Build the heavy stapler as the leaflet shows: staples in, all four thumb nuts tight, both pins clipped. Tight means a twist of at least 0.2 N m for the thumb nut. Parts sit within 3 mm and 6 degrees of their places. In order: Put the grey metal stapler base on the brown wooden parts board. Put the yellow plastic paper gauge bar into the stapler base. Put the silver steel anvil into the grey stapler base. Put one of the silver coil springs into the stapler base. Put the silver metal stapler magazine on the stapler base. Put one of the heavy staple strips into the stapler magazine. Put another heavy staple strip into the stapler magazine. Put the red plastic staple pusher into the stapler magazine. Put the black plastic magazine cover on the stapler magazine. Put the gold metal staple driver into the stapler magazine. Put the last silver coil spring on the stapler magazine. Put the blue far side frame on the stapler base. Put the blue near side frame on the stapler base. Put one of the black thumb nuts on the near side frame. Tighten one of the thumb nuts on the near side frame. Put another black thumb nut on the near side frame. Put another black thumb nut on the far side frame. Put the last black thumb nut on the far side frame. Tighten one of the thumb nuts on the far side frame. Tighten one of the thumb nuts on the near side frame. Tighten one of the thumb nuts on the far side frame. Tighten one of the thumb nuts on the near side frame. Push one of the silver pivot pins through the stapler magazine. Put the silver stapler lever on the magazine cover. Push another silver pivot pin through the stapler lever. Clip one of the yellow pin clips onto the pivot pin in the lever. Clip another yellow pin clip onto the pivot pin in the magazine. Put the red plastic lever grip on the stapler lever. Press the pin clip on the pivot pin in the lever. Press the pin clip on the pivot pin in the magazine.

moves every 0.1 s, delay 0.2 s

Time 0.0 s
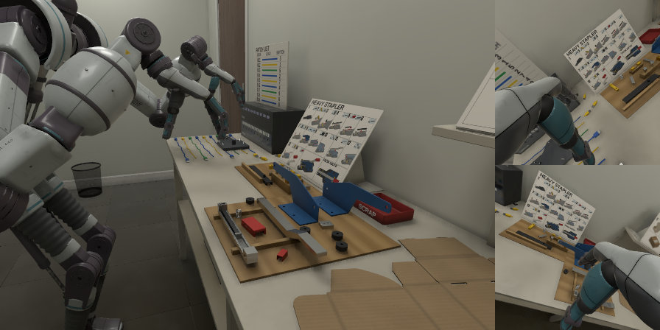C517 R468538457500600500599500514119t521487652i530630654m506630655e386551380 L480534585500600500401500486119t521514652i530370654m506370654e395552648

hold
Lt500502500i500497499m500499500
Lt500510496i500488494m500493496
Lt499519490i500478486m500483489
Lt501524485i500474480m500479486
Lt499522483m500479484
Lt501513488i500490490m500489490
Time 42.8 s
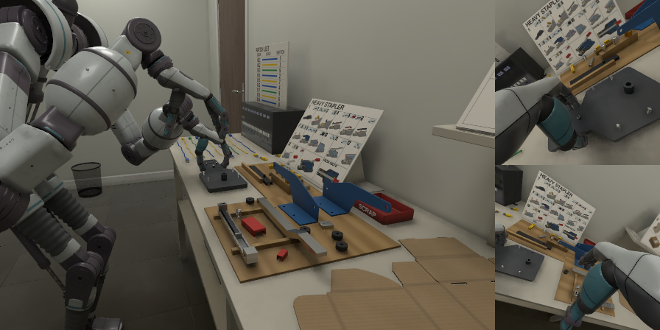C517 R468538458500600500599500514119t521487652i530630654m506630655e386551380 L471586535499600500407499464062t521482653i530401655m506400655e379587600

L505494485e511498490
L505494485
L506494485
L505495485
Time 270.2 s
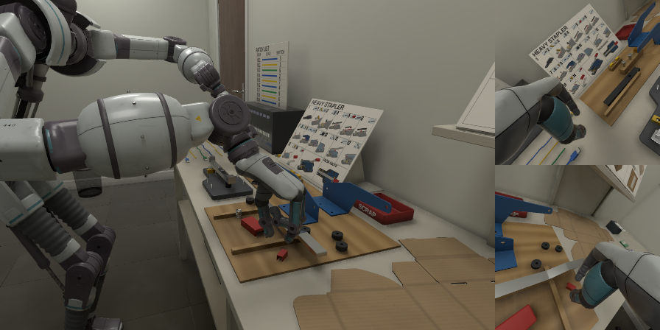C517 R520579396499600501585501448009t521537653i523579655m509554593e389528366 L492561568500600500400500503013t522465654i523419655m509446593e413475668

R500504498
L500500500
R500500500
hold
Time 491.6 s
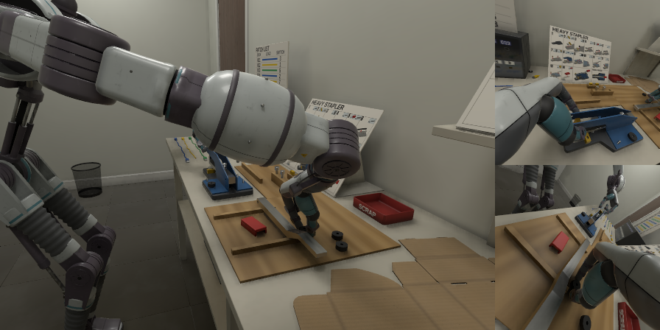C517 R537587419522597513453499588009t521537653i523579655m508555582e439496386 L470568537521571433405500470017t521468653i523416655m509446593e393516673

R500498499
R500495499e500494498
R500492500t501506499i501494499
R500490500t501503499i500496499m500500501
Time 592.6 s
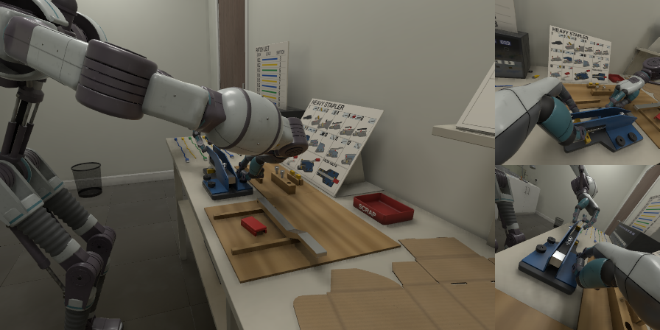C517 R507589488483597516466479592000t544596617i540634651m507550580e446503396 L470568537521571433405500470017t521468653i523416654m509445593e393516673

R493500506i501505498
R493501507
R494501508
R496500509i499509497
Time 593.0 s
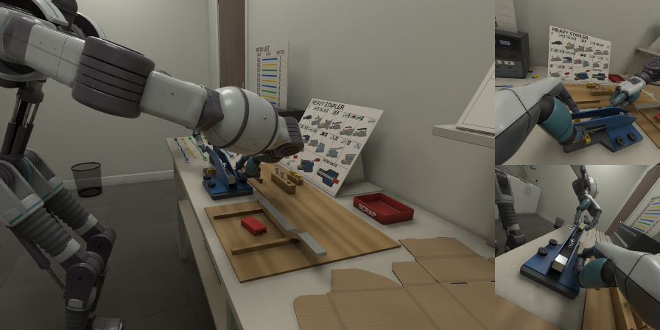C517 R505589489483597516465479591000t544596617i541631652m507550580e445502395 L470568537521571433405500470017t521468653i523416654m509445593e393516673

R497499509i498509496
R498500509i498510496
R500499509i497509496
R501499509i496507497
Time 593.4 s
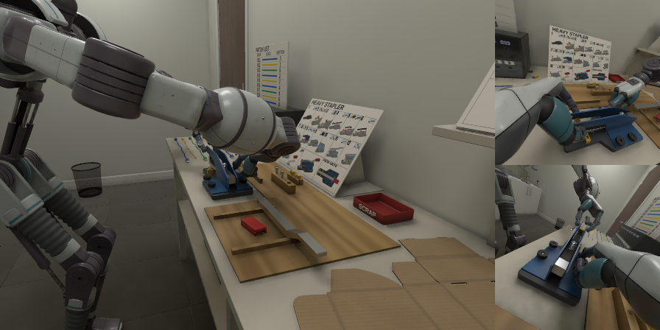C517 R502589492483597516465479591000t544596617i542634650m507550580e445503395 L470568537521571433405500470017t521468653i523416654m509445593e393516673

R503499509i495503499
R504500508i496502499
R504501507i497501500
R505501505i499500500
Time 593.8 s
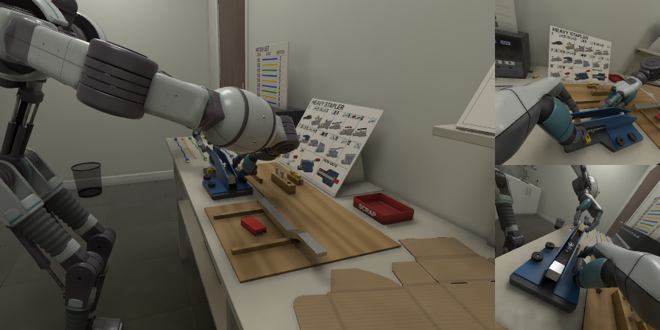C517 R503589495483597516465479591000t544596617i539643647m507550580e446503396 L470568538521571433405500470017t521468653i523416654m509445593e393516673

R506500505i501494503
R506499504i502493503e505497506
R506500503i502495502
R507500500i501495502
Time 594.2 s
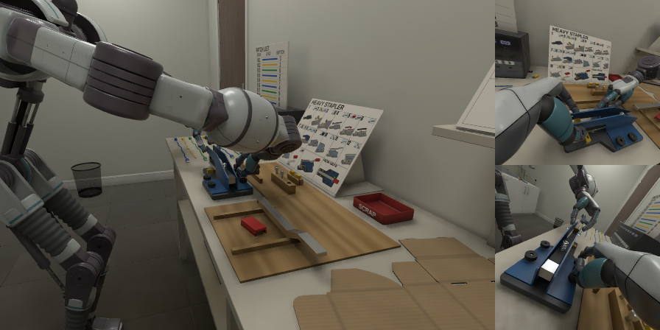C517 R505589498483597516466479591000t544596617i539641648m507550580e448504399 L470568537521571433405500470017t521468653i523416654m509445593e393516673

R507502499
R507501498i500495502
R506501498i500495502
Ri500495502
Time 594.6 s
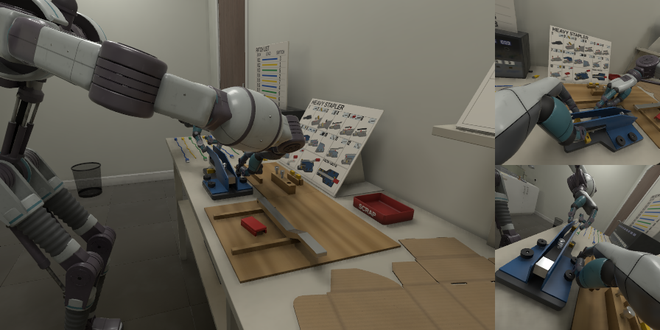C517 R507589498483597516466479591000t544596617i540638649m507550580e449503401 L470568537521571433405500470017t521468653i523416654m509445593e393516673

Ri500495502
Ri500495502
Ri500495502
hold
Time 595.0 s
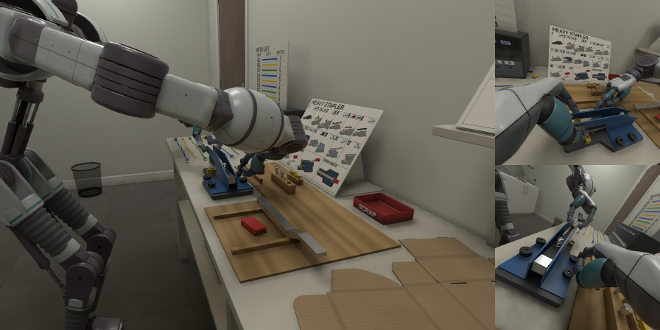C517 R509589498483597516466479592000t544596617i540637649m507550580e450504402 L470568537521571433405500470017t521468653i523416654m509445593e393516673

Ri500495502
hold
R500500498
R502501496
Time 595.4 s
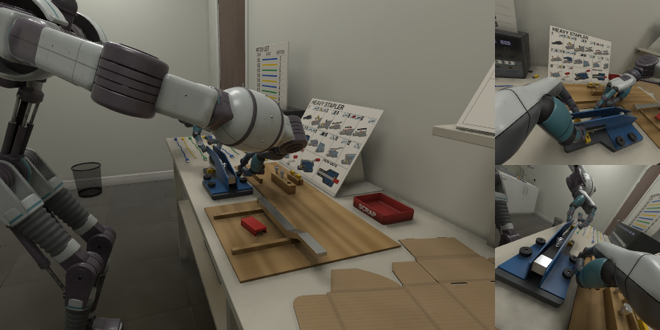C517 R509589498483597516466479592000t544596617i540636650m507550580e450504402 L470568537521571433405500470017t521468653i523416654m509445593e393516673

R504501494i500495501
R504501493
R504500493
R503500493
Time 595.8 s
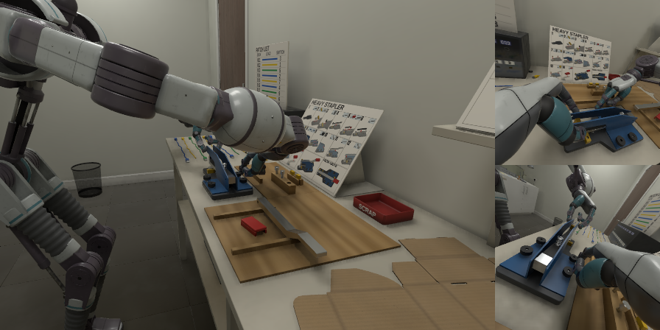C517 R510589496483597516466479592000t544596617i539636650m507550580e450504402 L470568537521571433405500470017t521468653i523416654m509445593e393516673

R502500493
R500500492i501497501
R500499492
R498500492i502501500
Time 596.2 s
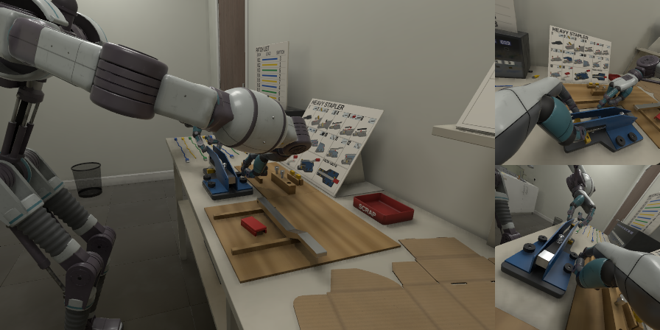C517 R511589494483597516466479592000t544596617i539633650m507550580e450504401 L470568537521571433405500470017t521468653i523416654m509445593e393516673

R497500492i502500500
R496500493i501502499
R495500494i501503499e497495495
R493500495i500504499
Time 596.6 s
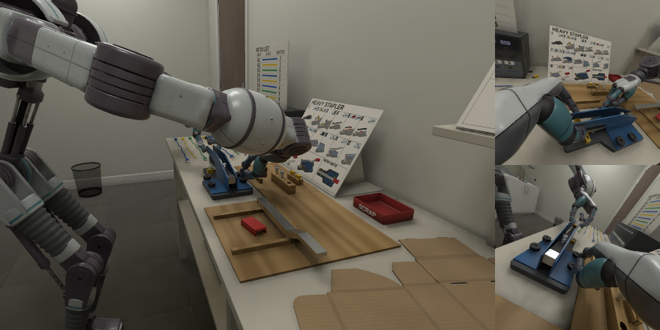C517 R510589490483597516466479592000t544596617i540632651m507550580e448504399 L470568537521571433405500470017t521468653i523416654m509445593e393516673

R492500496i500502499
R491501498i500503499
R492500501
R493499503
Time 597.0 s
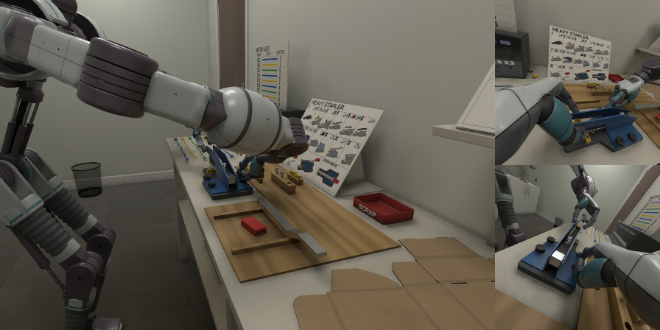C517 R507589488483597516466479592000t544596617i540634650m507550580e446503397 L470569537521571433405500470017t521468653i523416654m509445593e393516673

R493500505
R493501507i501506498
R494500508i500507498
R496500509i499508497
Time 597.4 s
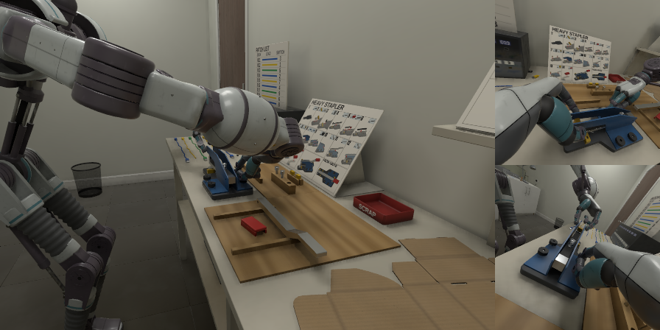C517 R505589489483597516466479591000t544596617i540631651m507550580e445503395 L470568537521571433405500470017t521468653i523416654m509445593e393516673

R498499509i499508497
R499500509i498509497
R500499509i497509497
R501499509
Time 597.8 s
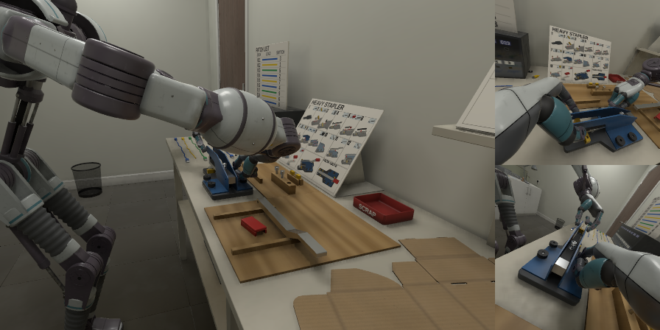C517 R503589492483597516465479591000t544596617i543634650m507550580e445503395 L470568537521571433405500470017t521468653i523416654m509445593e393516673

R503499509i495504498
R504500508i496501499
R504500507i496499500e505497505
R505500506i497499501
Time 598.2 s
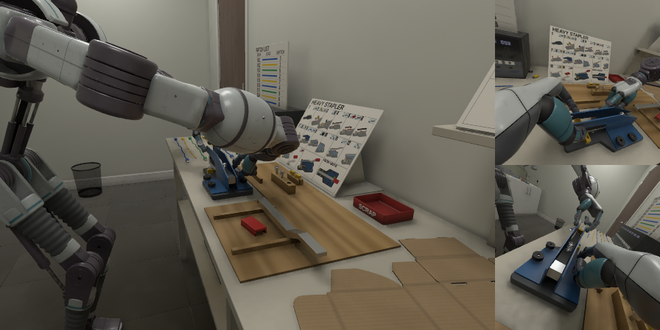C517 R503589495483597516465479591000t544596617i541642647m507550580e446503397 L470568537521571433405500470017t521468653i523416654m509445593e393516673

R506500505i499498501
R506501504i500497501
R506501503i502495502
R507500502i502495502
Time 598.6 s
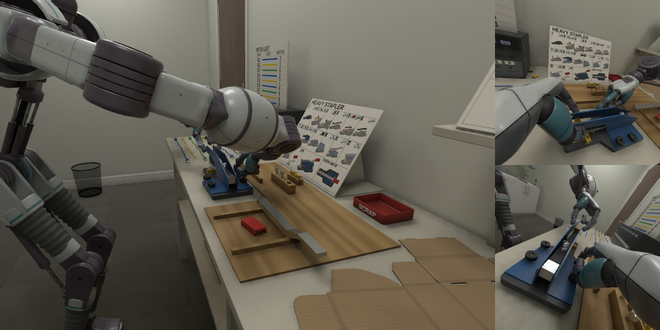C517 R505589497483597516465479591000t544596617i538641648m507550580e448503399 L470568537521571433405500470017t521468653i523416654m509445593e393516673

R507500500i502495502
R507500498i501494502
R507501497
R507501496i500495502
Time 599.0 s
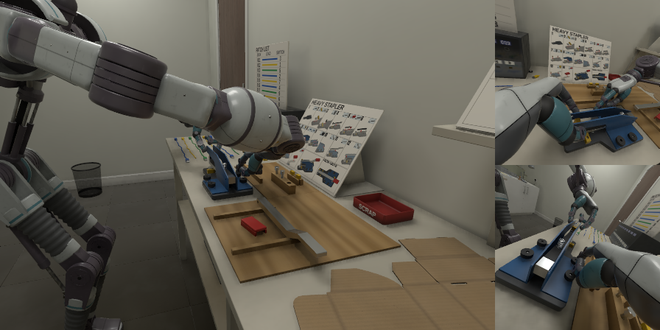C517 R507589498483597516466479591000t544596617i540638649m507550580e449504401 L470568537521571433405500470017t521468653i523416654m509445593e393516673

R506501495i500495502
R505500493
R504500492i500495502
R503500491
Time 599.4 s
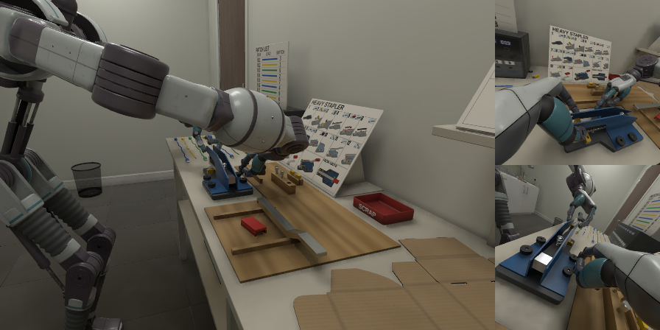C517 R510589497483597516466479592000t544596617i540637649m507550580e450504402 L470568537521571433405500470017t521468653i523416654m509445593e393516673

R502500492
R501500492
R500499492
R499499492i501500500e499496496
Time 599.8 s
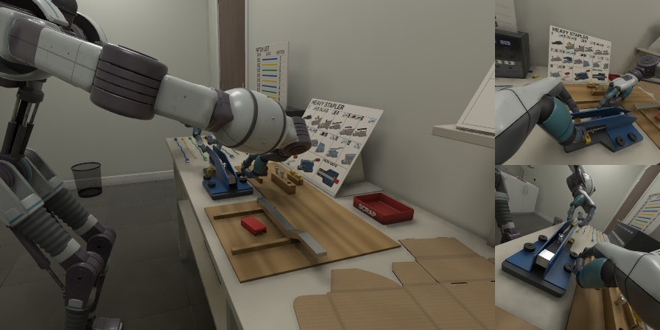C517 R511589494483597516466479592000t544596617i539634651m507550580e449504401 L470568537521571433405500470017t521468653i523416654m509445593e393516673

R498499492
R496500493i501502499
R495500494i500503499
R493500495
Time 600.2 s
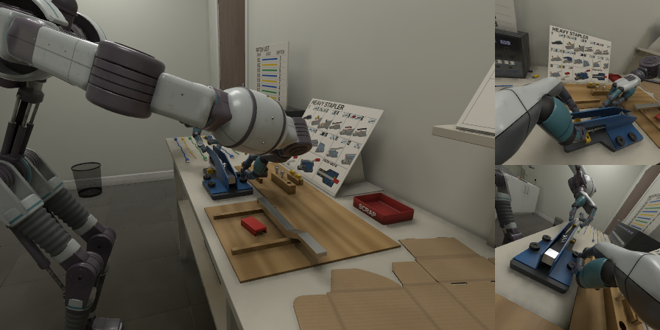C517 R511589490483597516466479592000t544596617i540633651m507550580e449503400 L470568537521571433405500470017t521468653i523416654m509445593e393516673

R492500497i500503499
R491500499
R491500501i501503499
R492500503i501504498
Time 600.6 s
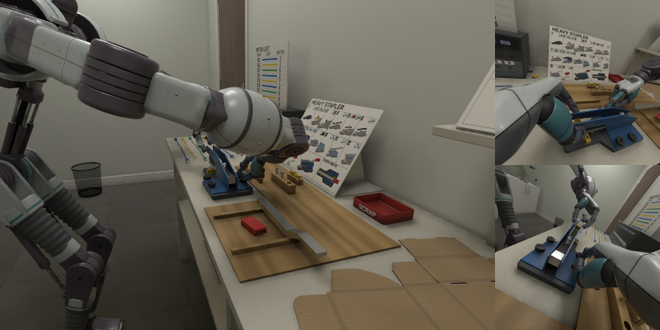C517 R508589488483597516466479592000t544596617i539634651m507550580e447503397 L470568537521571433405500470017t521468653i523416654m509445593e393516673

R492500505i502505498
R493500507i502507497
R494501508i502509497
R496500508i500510496
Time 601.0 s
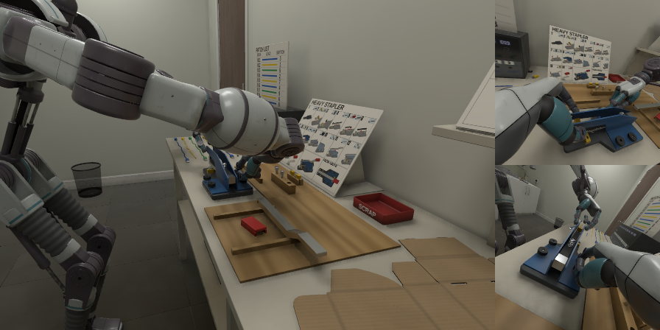C517 R505589489483597516466479591000t544596617i540631651m507550580e445503395 L470568537521571433405500470017t521468653i523416654m509445593e393516673

R497500508e502497502
Ri498509496
R500499504i497508497
hold
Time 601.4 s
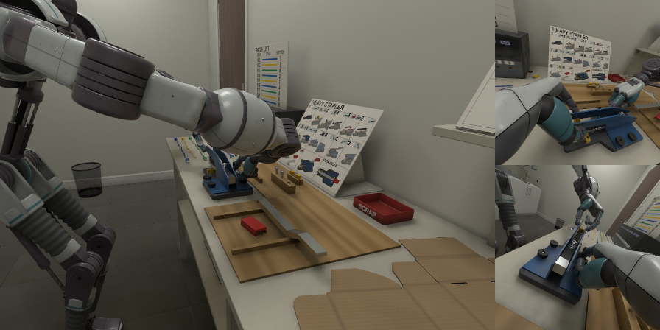C517 R503589491483597516465479591000t544596617i543635650m507550580e445503395 L470568537521571433405500470017t521468653i523416654m509445593e393516673

Ri495505498
Ri495503499
Ri495501500
Ri495501500
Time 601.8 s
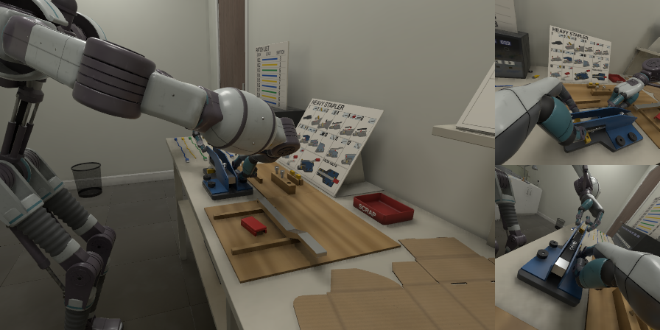C517 R502589492483597516464479591000t544596617i542640648m507550580e445503395 L470568537521571433405500470017t521468653i523416654m509445593e393516673

R502499503i495500500
R502499505i495499500
R502499507i494499500
R503499508i494499500
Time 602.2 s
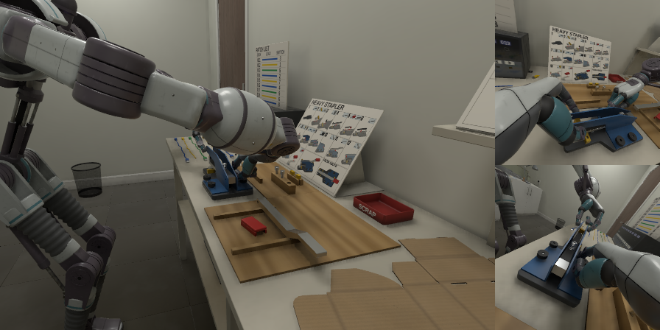C517 R502589492483597516464479591000t544596617i542639649m507550580e445503395 L470568537521571433405500470017t521468653i523416654m509445593e393516673

R504500509i494500501
R505500509i494499501
R507500508
R508500506
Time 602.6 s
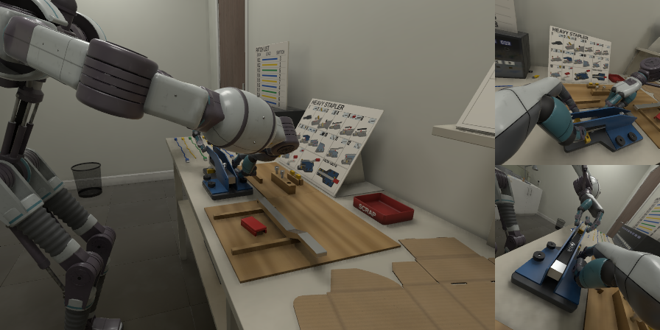C517 R502589495483597516464479591000t544596617i540640648m507550580e446503397 L469568537521571433405500470017t521468653i523416654m509445593e393516673

R508501505i497496502
R508501503i498495502
R508500502
R508500500i500495502
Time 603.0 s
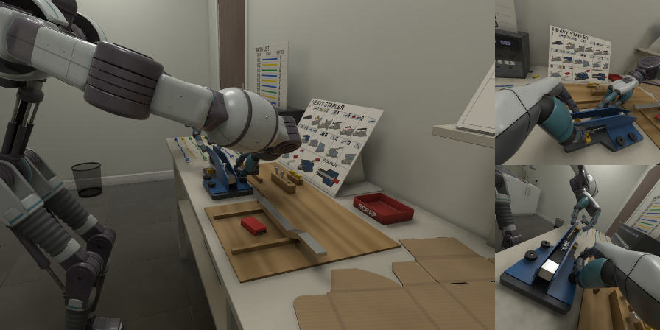C517 R505589498483597516465479591000t544596617i537639649m507550580e448504399 L470568537521571433405500470017t521468653i523416654m509445593e393516673

R508500499i500495502
R507500498
R507500497i501496501e503497503
R505500495i502498500
